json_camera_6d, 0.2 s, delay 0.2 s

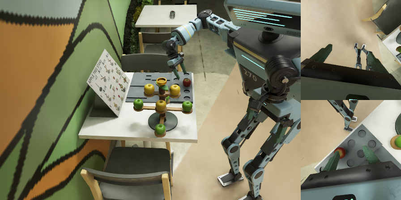R 206 -171 1627, 43 85 30, -60 52 -61, 72. L 362 87 789, 5 79 62, -39 -55 74, 110. Base. Camera 1749, -5 -79 -61
{"right": {"position": [0.206, -0.171, 1.627], "rotation": [0.676, -0.081, -0.733, -0.599, 0.519, -0.609], "gripper": 0.072}, "left": {"position": [0.362, 0.087, 0.789], "rotation": [-0.918, 0.282, -0.279, -0.393, -0.550, 0.737], "gripper": 0.110}, "base": [0.000, 0.000, 0.000]}

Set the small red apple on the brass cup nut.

{"right": {"position": [0.250, -0.166, 1.691], "rotation": [0.667, -0.102, -0.738, -0.597, 0.521, -0.611], "gripper": 0.072}, "left": {"position": [0.361, 0.086, 0.789], "rotation": [-0.918, 0.281, -0.279, -0.393, -0.550, 0.737], "gripper": 0.110}, "base": [0.000, 0.000, 0.000]}
